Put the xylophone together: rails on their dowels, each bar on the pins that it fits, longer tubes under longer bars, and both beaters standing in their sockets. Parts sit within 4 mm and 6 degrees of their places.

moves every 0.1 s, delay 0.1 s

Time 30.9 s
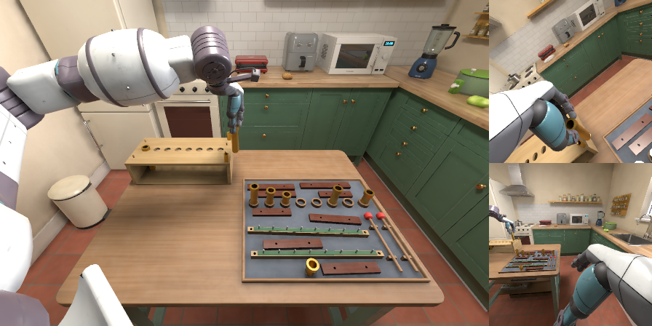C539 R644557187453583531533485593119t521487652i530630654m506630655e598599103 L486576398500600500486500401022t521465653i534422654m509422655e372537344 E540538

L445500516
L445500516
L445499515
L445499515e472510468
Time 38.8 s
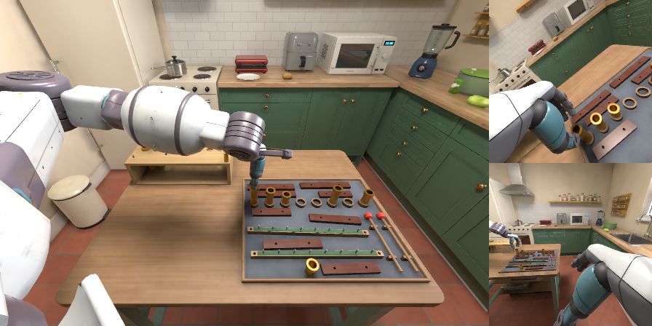C539 R644557187453583530533485593119t521487652i530630654m506630655e598598103 L506611370500600500485500401037t521471653i534414655m509413655e387541354 E540538

L500501500
hold
hold
hold
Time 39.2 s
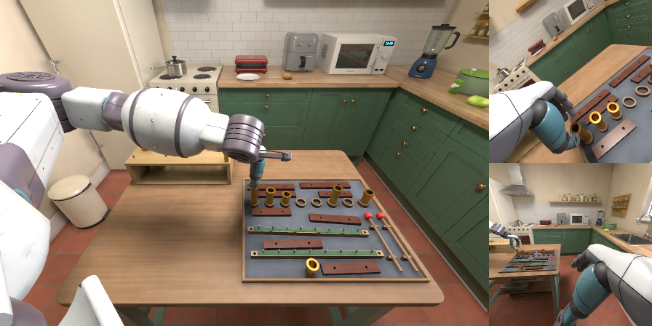C539 R644557187453583530533485593119t521487652i530630654m506630655e598598103 L506612370500600500485500401037t521471653i534414655m509413655e387541354 E540538

hold
L499508499
L499516499
L499519500
L499514501
L499508500
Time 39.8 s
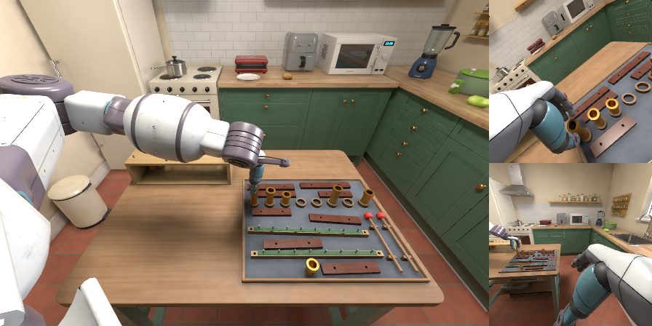C539 R644557187453583530533485593119t521487652i530630654m506630655e598598103 L505617370500600500485500401037t521471653i534414655m509413655e387543354 E540538

hold
hold
Lt501497500i500502500m500502500
Lt501494500i500505500m500506500
Lt500494500i500505500
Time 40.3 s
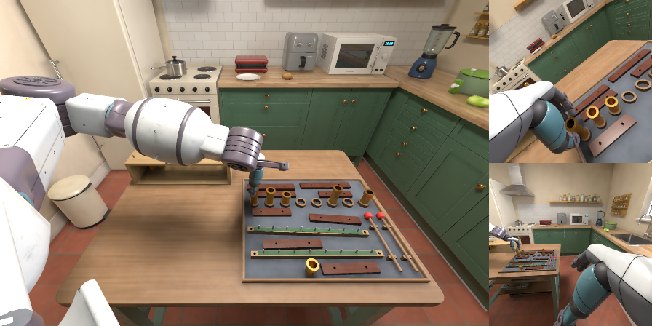C539 R644557187453583530533485593119t521487652i530630654m506630655e598598103 L505619370500600500485500401036t521470653i534414655m509414655e387544354 E540538

Lt500495500i500505500m500506500
Lt500496500i500505500m500506500
Lt500498499i500501499m500501499
Lt501492498i499503499m500502498
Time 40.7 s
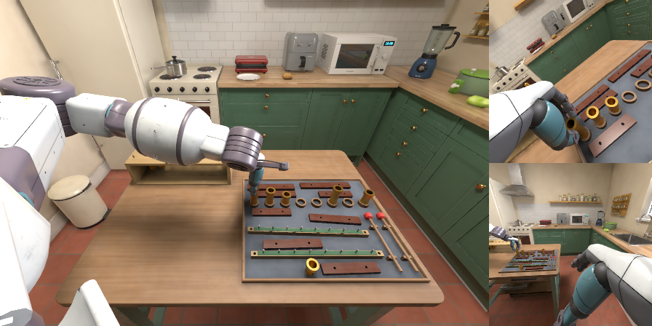C539 R644557187453583530533485593119t521487652i530630654m506630655e598598103 L505619370500600500485500401024t521466654i534420655m509421655e387544354 E540538

Lt501486496i499505498m500504497
Lt501486496i499506498m500506498
L500499500i499507498
L500497500
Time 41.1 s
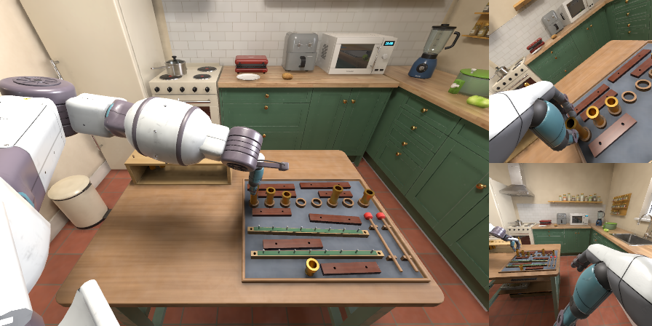C539 R644557187453583530533485593119t521487652i530630654m506630655e598598103 L505619370500600500485500401022t521463653i534419654m509420654e387544354 E540538

L500489500m500507498e500492500
L500479500e498490499
L496465503
L490456506
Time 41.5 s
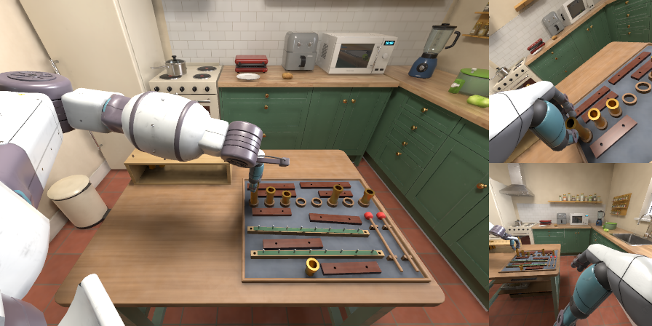C539 R643556187453583530533485593119t521487652i530630654m506630655e599598103 L505612369500600500485500401022t521463653i534420654m509421654e386540353 E540538

L479454513
L469458518
L460466524
L456474526
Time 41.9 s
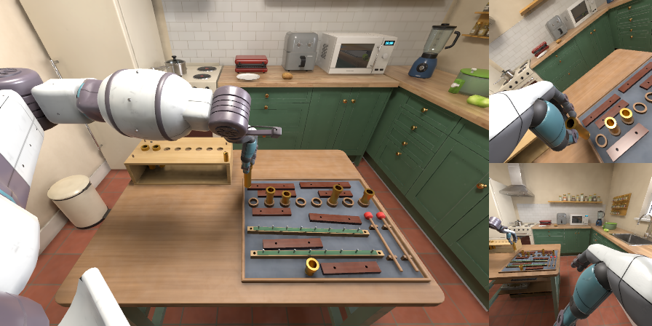C539 R643556187453583530533485593119t521487652i530630654m506630655e598598103 L495594375500600500485500401022t521463653i534420654m509421654e373539344 E540538

L453481527
L452486526
L450489527
L448491527
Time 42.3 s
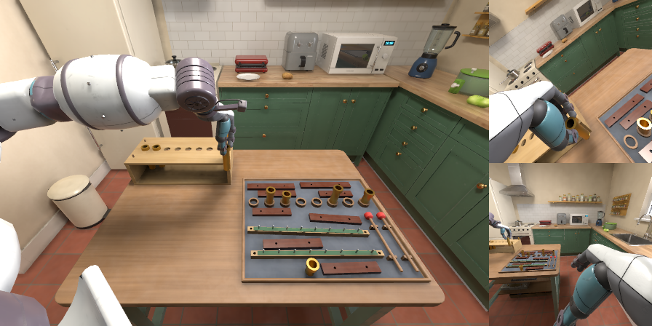C539 R643556187453583531533485593119t521487652i530630654m506630655e599598103 L476587386500600500485500401022t521463653i534420654m509421654e358542331 E540538

Re500500501 L448492528e472511466
L449493527
L450492528
L449493529
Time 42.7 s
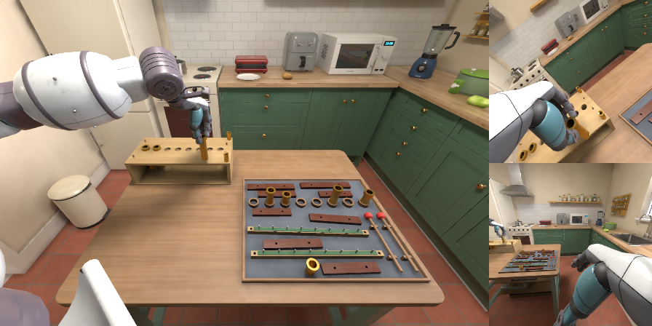C539 R644557187453583531533485593119t521487652i530630654m506630655e599599103 L455584398500600500485500401022t521463653i534420654m509421654e347546318 E540538

L449491529e486507478
L450492528e489510481
L450495528
L451500527
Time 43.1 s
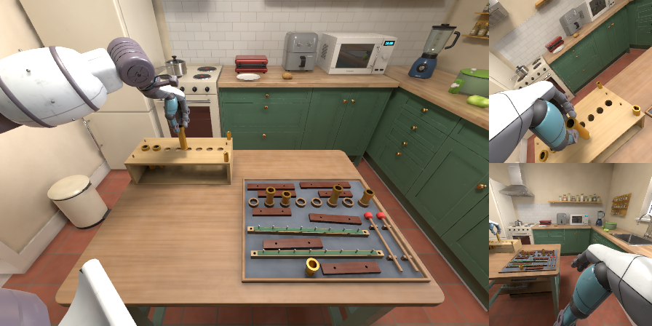C539 R644557187453583531533485593119t521487652i530630654m506630655e599599104 L434581410500600499485499401022t521463653i534420654m509421654e342549310 E540538

L457510525
L466516521t502488497i499507498
L481517512e497504494
L492514504
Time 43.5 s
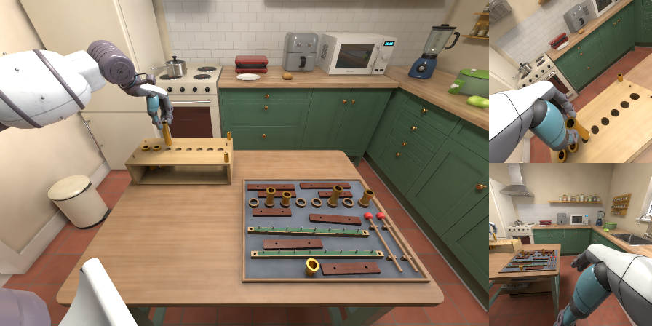C539 R644557188453583530533485593119t521487652i530630654m506630655e599599103 L418586419500600499485499401022t521463653i534420654m509421654e340550306 E540538

L499508500
L500503500
L500501500
hold
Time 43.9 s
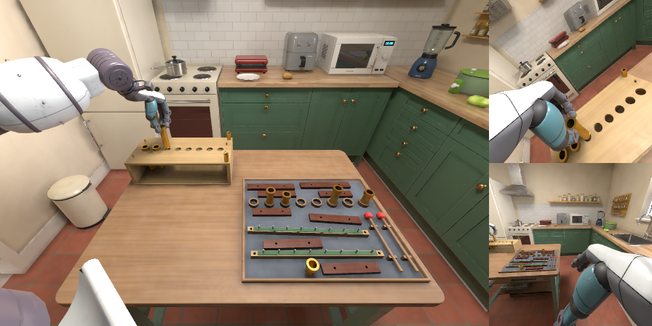C539 R643557187453583530533485593119t521487652i530630654m506630655e599598103 L417588419500600500485500401022t522463653i534420654m509421654e340550305 E540538

hold
L500500499
hold
hold
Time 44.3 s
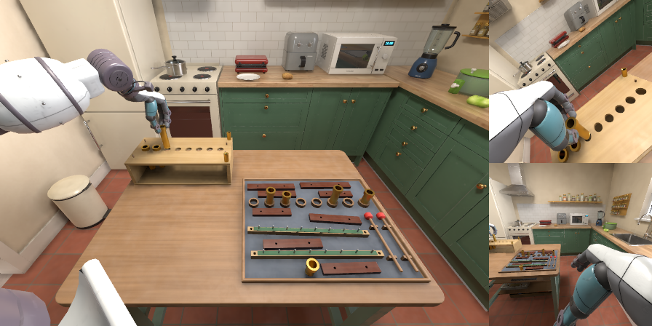C539 R643557187453583530533485593119t521487652i530630654m506630655e599598103 L417588419500600500485500401022t522463653i534420654m509421654e340550305 E540538

L500500500
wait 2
L500503499501500500500
L500505498502500501500
L500508498
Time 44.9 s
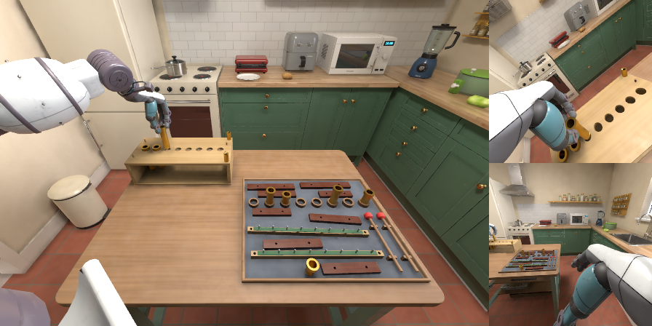C539 R643557187453583530533485593119t521487652i530630654m506630655e599598103 L417589419500600500485500401022t522463653i534420654m509421654e340550305 E540538

L500511499
L500520500
L500529501e498502496
L500535500e500503499
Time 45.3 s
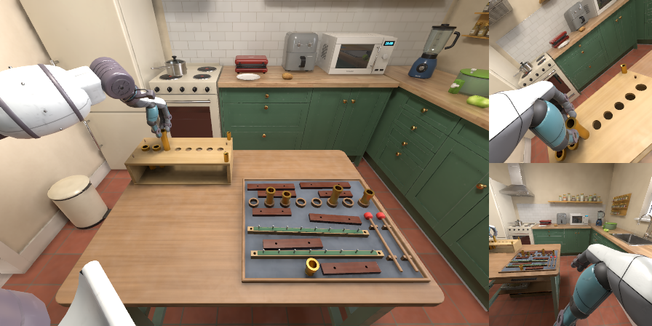C539 R644557187453583530533485593119t521487652i530630654m506630655e598598103 L416596419499600501485501401022t522463653i534420654m509421654e339550303 E540538

L500535500e499502498
L500529499
L500518500
L501509499
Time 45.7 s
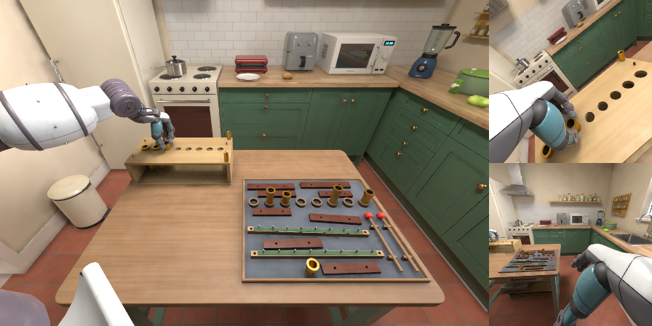C539 R643556187453583530533485593119t521487652i530630654m506630655e599598103 L416607419499600501485501401022t522463653i534420654m509421654e339550303 E540538

hold
hold
hold
Lt502491498i499505499m499505498
Lt501497499i500502499m500502499
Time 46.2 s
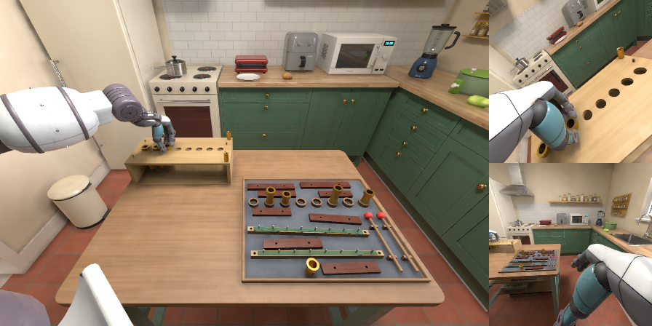C539 R643556187453583530533485593119t521487652i530630654m506630655e599598103 L417610419499600502485501401022t522463653i534420654m509421654e339550303 E540538

Lt500501500i500499500m500499500
hold
Lt500501500i500499500m500499500
Lt500501500i500499500m500499500
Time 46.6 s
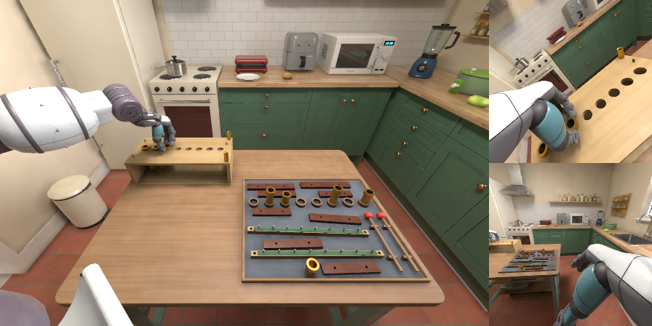C539 R643556187453583530533485593119t521487652i530630654m506630655e599598103 L417610419499600502485501401025t522464653i535418654m509420655e339550303 E540538

Lt500503500i500497500m500497500
Lt500506500i500496500m500495500
Lt500506500i500497500m500496500
Lt500505500i499500500m500499500
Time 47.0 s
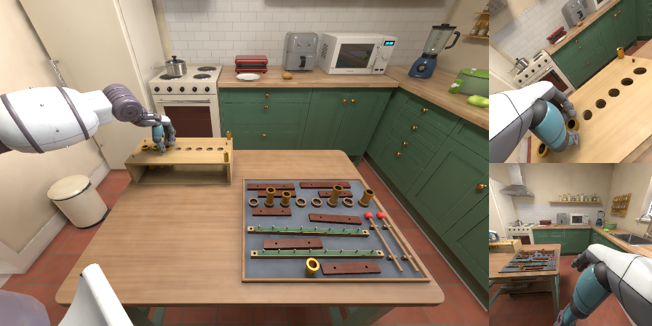C539 R643556187453583530533485593119t521487652i530630654m506630655e599598103 L417610419499600502485501401032t521468653i535414654m509415655e339550303 E540538

L500499500i500501500
L500491500
L503482500t500500501m500499500
L516476496t500499501i500499500m500498500
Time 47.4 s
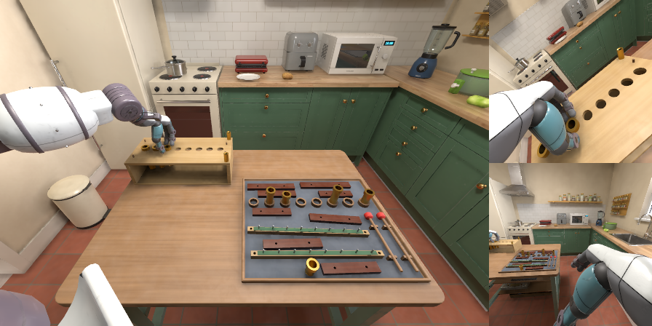C539 R643556187453583530533485593119t521487652i530630654m506630655e599598103 L417607419499600502485501401036t521471653i535415654m509415655e339550303 E540538

L532475492i499499500e506499512
L546481488t500499500e511497521
L552487486e514494525
L555495483e516494527
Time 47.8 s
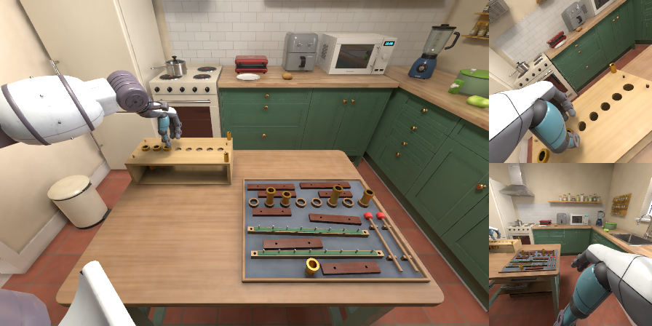C539 R644557187454583530533485593119t521487652i530630654m506630655e599598103 L428599416499600502485502401036t521471653i534414654m509413655e341549308 E540538

L555496482
L555499482
L556500483
L556500483
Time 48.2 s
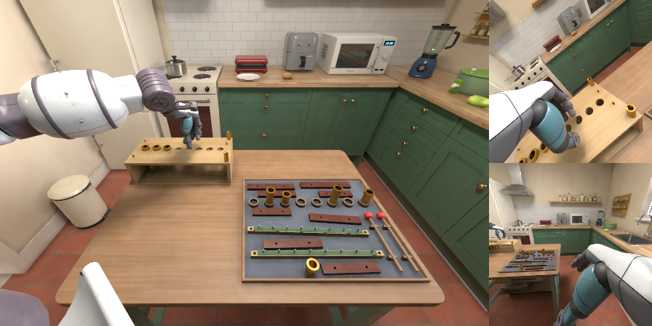C539 R643556187454583530533485593119t521487652i530630654m506630655e599598103 L453597408499600502485502401036t521470653i534414654m509413655e351545323 E540538

L555500482
L554499482
L553499483499500499500
L554499484e537488535
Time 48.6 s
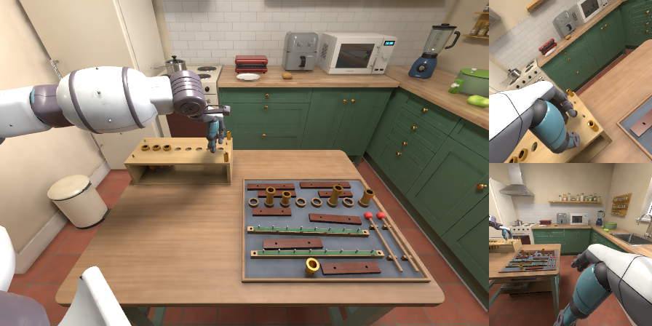C539 R643556187453583530533485593119t521487652i530630654m506630655e599598103 L476597400499600502485502401036t521470653i534414654m509413655e364541337 E540538

L555500484e542487535
L555500484e544486534
L554502483
L554500483
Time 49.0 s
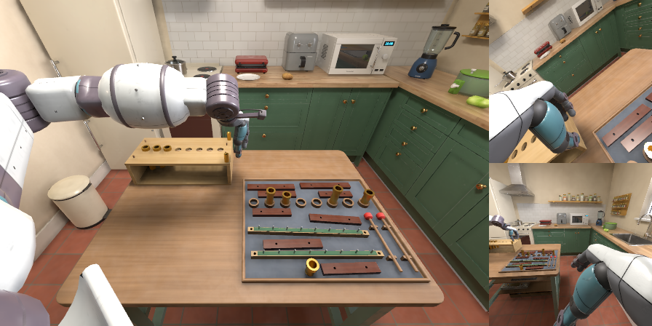C539 R643557187453583530533485593119t521487652i530630654m506630655e599598103 L498598394500600501486501401036t521470653i534414654m509413655e382536351 E540538

L555500483
L554501483e552491525
L554502482e555489523
L555502482e556490519
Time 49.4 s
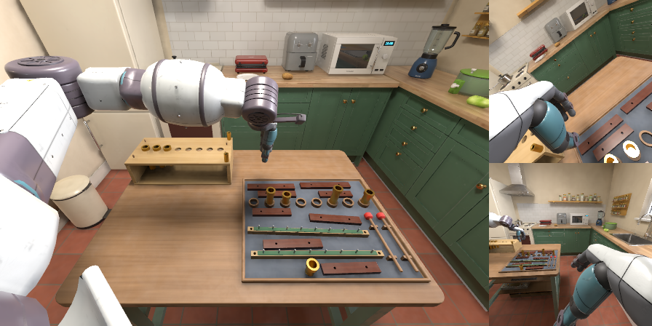C539 R644557187454583530533485593119t521487652i530630654m506630655e599599103 L521598387500600501486501401036t521470653i534414654m509413655e404533361 E540538

L556501483e558495517
L556498484e558495514
L555499484e558496511
L555501483499500500500e557497508
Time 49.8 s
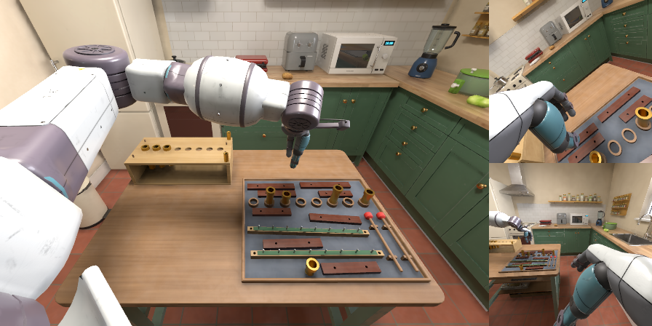C539 R643556187454583530533485593119t521487652i530630654m506630655e599598103 L541598381500600501486501401036t521470653i534414654m509413655e422531366 E540538

L555504482e558499505
L555510483e558500502
L551519485e555507500
L543526488e547511498
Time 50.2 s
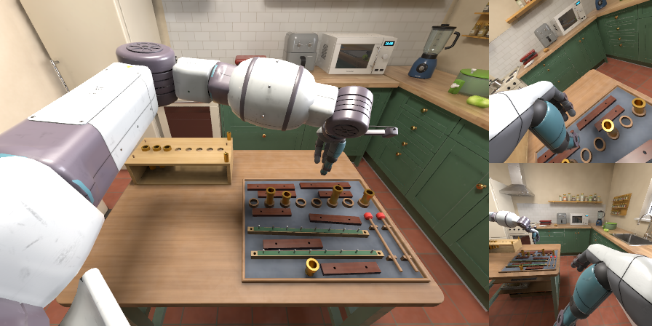C539 R644557188453583530533485593119t521487652i530630654m506630655e599599104 L563600374499600500486499401036t521470653i534414654m509413655e447531369 E540538

L533532490e536516498
L519528494e519514499
L507522498e507511500
L501509501
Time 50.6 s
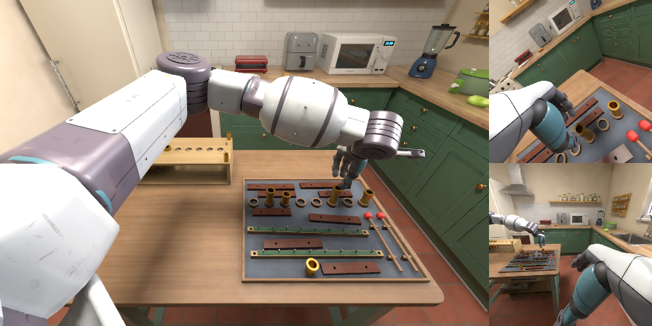C539 R643557187453583530533485593119t521487652i530630654m506630655e598598103 L578612369499600500486499401036t521470653i534414654m509413655e463536368 E540538

L499505500500500499500
hold
hold
hold
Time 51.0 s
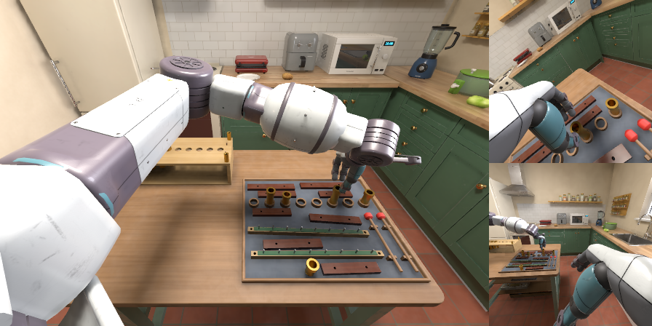C539 R644557187453583530533485593119t521487652i530630654m506630655e599599103 L578614370500600500486500401036t521470653i534414654m509413655e463537368 E540538

hold
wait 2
L501508501
L501515502
L501518501
